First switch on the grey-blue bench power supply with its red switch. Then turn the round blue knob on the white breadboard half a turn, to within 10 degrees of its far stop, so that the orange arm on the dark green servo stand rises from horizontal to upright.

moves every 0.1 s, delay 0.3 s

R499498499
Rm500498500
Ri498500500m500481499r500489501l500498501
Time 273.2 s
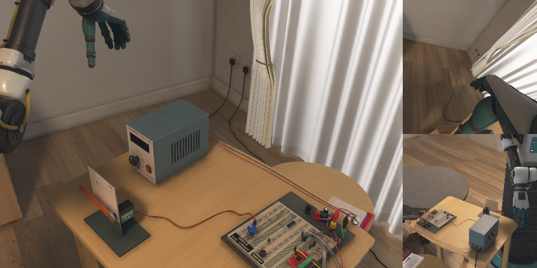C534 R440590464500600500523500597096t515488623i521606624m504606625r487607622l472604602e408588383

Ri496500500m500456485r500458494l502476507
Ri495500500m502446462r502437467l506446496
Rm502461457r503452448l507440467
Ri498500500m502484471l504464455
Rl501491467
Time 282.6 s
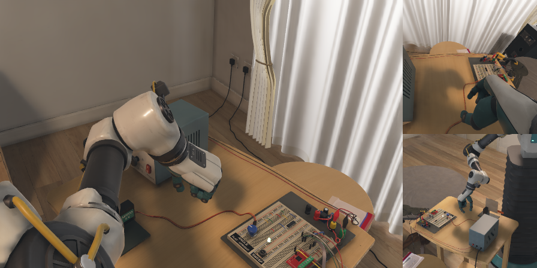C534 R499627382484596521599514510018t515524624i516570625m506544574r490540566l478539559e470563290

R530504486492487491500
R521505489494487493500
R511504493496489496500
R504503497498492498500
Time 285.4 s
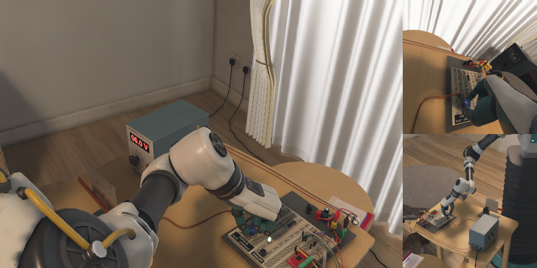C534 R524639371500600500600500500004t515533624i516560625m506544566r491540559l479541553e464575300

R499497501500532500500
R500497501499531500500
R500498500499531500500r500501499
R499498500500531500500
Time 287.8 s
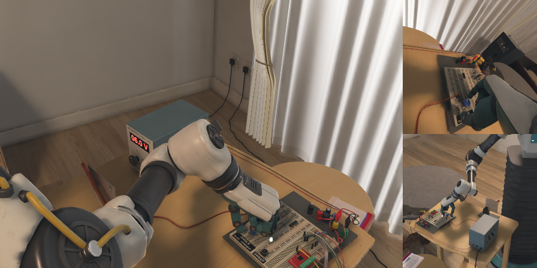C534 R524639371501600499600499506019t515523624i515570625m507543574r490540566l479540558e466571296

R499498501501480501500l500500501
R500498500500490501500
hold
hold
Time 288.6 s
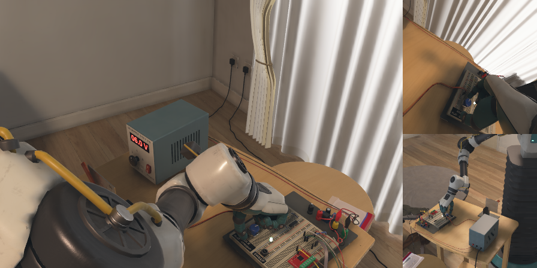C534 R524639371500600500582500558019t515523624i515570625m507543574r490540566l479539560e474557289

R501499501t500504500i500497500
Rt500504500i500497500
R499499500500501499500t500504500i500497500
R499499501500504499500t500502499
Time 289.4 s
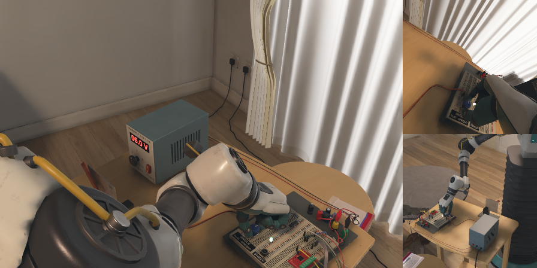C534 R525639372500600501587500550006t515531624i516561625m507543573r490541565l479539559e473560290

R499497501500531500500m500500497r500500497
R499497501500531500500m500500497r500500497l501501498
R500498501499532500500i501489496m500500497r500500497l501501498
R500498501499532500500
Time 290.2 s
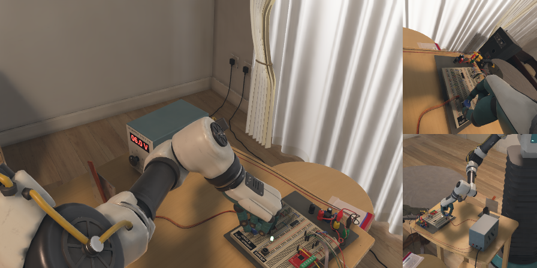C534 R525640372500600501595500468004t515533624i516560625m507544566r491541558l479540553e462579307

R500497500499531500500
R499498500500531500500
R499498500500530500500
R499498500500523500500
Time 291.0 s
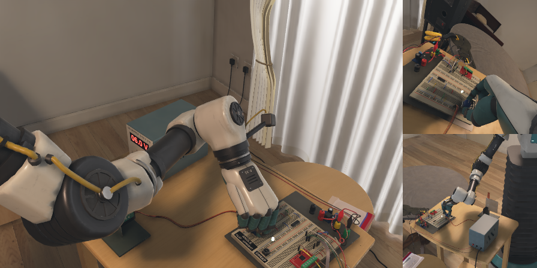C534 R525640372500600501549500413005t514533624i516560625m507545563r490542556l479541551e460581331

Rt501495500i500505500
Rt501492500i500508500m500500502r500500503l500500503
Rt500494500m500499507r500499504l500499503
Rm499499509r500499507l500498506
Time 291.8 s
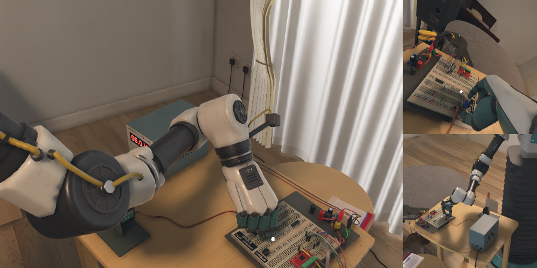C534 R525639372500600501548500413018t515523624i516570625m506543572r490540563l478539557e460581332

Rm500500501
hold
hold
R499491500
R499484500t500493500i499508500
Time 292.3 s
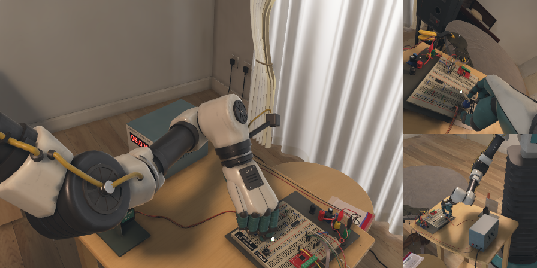C534 R525639372500600501548500413019t515523624i516570625m507543574r490540566l478539559e460581332

R498477501t500486500i499514500
R497475503
R496478505i500506500
R496483505
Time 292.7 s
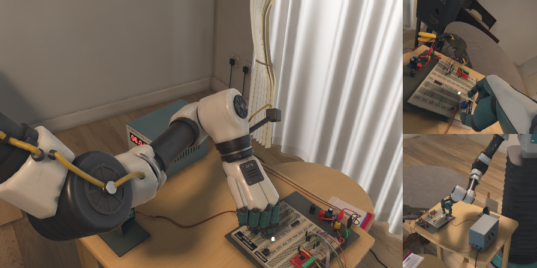C534 R525634372501600501548500413029t515516624i515578625m507543574r490540566l478539559e461580331

R497490503
hold
hold
hold
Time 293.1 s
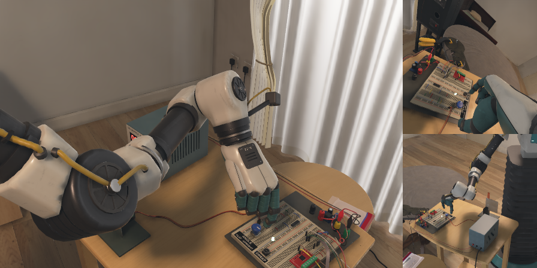C534 R523628374500600501548500413040t515509624i515584625m507543574r490540566l478539559e462579330

R501492503
R503484507
R508475513
R512472518
R515473522
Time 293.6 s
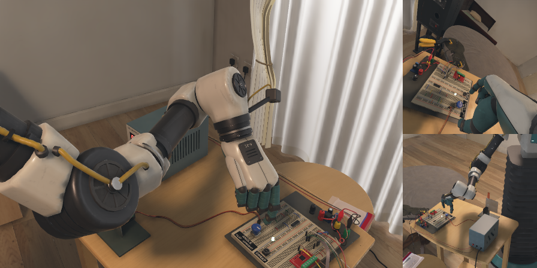C534 R524625375500600501549500413040t515509624i515584625m507543574r490540566l478539559e463578332

R515477524
R512483520
R509488514
R504494507
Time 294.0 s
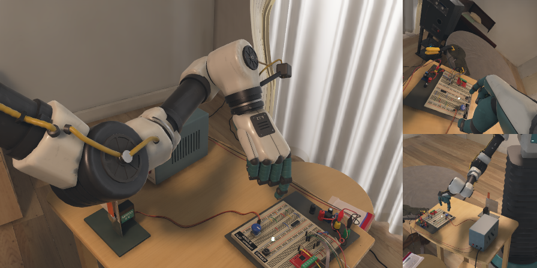C534 R530616383500600501548500412040t515509624i515584625m507543574r490540566l478539559e465574344

hold
hold
hold
hold
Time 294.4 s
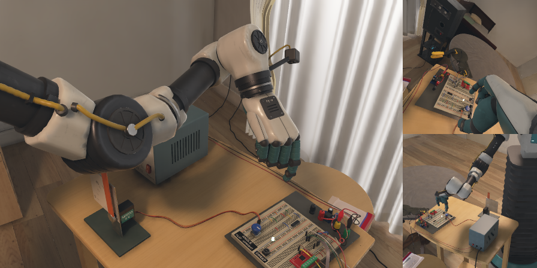C534 R533613387500600500548500413040t515509624i515584625m507543574r490540566l478539559e465571350

hold
hold
hold
hold
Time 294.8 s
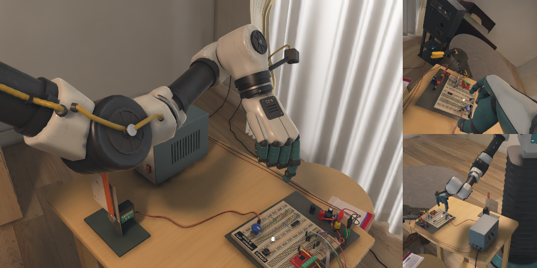C534 R533613387500600501549500413040t515509624i515584625m507543574r490540566l478539559e465571350

hold
hold
hold
hold
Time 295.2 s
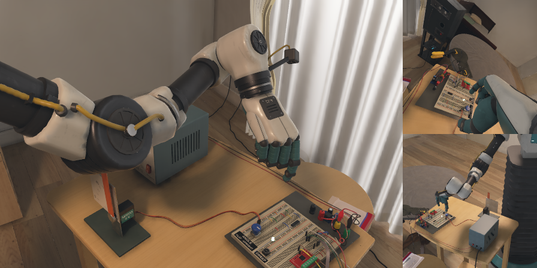C534 R533613387500600501549500413040t515509624i515584625m507543574r490540566l478539559e465571350

done
